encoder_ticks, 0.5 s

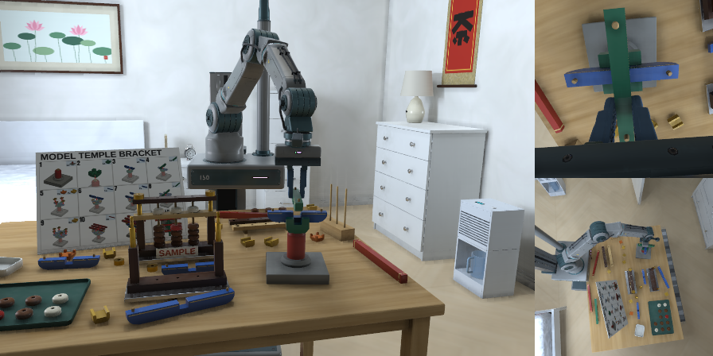R joints -26 48 -10 75 9 58 16, 645 207 961, 0 0 -100, -4 -100 0, 17. Torso joints 560. Base. Camera 1716 80 1217, -98 5 -20, 5 100 1
1757,2591,1930,2902,2149,2709,2232,17,560,0,0,2048

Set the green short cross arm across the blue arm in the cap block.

1758,2597,1931,2903,2150,2701,2230,11,560,0,0,2048
